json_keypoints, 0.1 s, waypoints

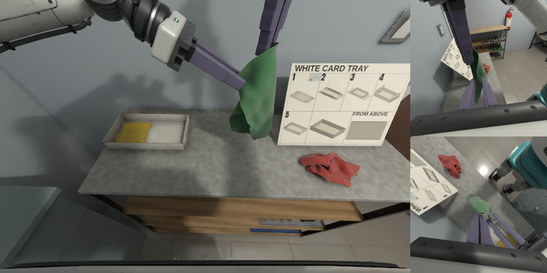R 464 -119 1258, 0 0 -100, -55 83 0, 2. L 445 -69 1206, -1 -85 -53, -100 1 0, 19. Base. Head 0 49. Camera 148 0 1353, 66 0 -75, 0 -100 0
{"right": {"points": [464.7, -118.9, 1378.5, 470.5, -128.6, 1258.5, 458.2, -110.0, 1258.4]}, "left": {"points": [446.1, 33.2, 1269.2, 425.0, -68.3, 1205.7, 464.3, -68.8, 1205.6]}, "base": [0.0, 0.0, 0.000], "head": [0.000, 0.848]}

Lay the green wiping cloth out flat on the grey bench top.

{"right": {"points": [464.5, -118.9, 1378.9, 469.6, -127.6, 1258.9, 458.8, -110.8, 1258.9]}, "left": {"points": [445.1, 33.2, 1268.7, 434.4, -68.5, 1205.1, 454.4, -68.7, 1205.2]}, "base": [-0.2, 0.0, 0.000], "head": [-0.009, 0.846]}
